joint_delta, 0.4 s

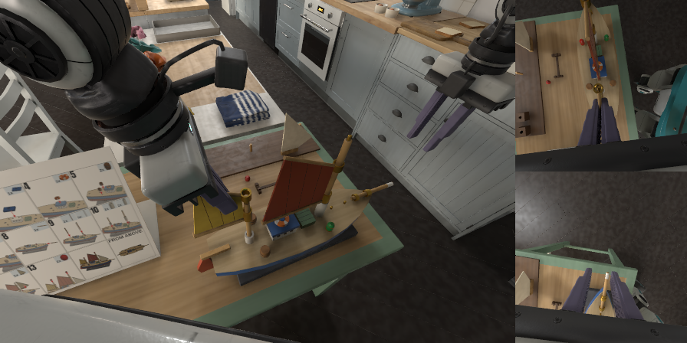R joints 111 38 -115 68 -70 85 -96, 573 -304 239, 1 1 -100, -85 -52 -1, 36. L joints 145 40 -121 137 118 -54 23, 307 88 285, 14 -24 -96, -86 -51 0, 3. Torso joints 409. Base. Head 9 51. Camera 145 12 572, 62 10 -77, 16 -99 0

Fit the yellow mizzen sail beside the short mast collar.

L492495493505483512510498
